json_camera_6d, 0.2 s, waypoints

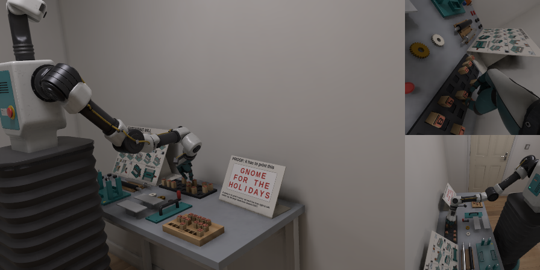R -69 205 1710, 31 85 42, -71 -8 70, 9, tips 15 30 124, 15 64 125, 7 43 74, -10 40 66, -22 39 59. Base. Camera 595, -8 -98 -20
{"arm": {"position": [-0.069, 0.205, 1.710], "rotation": [-0.626, 0.517, -0.584, -0.713, -0.077, 0.697], "gripper": 0.009, "thumb": [0.015, 0.030, 0.124], "index": [0.015, 0.064, 0.125], "middle": [0.007, 0.043, 0.074], "ring": [-0.010, 0.040, 0.066], "little": [-0.022, 0.039, 0.059]}, "base": [0.000, 0.000, 0.000]}

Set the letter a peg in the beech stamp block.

{"arm": {"position": [-0.068, 0.208, 1.710], "rotation": [-0.627, 0.519, -0.581, -0.712, -0.079, 0.698], "gripper": 0.009, "thumb": [0.015, 0.029, 0.124], "index": [0.015, 0.064, 0.125], "middle": [0.007, 0.043, 0.074], "ring": [-0.010, 0.040, 0.066], "little": [-0.021, 0.040, 0.059]}, "base": [0.000, 0.000, 0.000]}
